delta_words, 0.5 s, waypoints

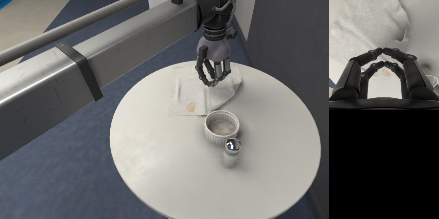R 107 442 514, 2 100 -2, 64 -3 -77, 0, tips 18 -10 145, 18 5 144, -18 6 145, -18 -6 145. Camera 492, -7 74 67, 100 10 0

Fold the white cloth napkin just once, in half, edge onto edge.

R down 9 open 6t500498502i500507503m500505502r500495502
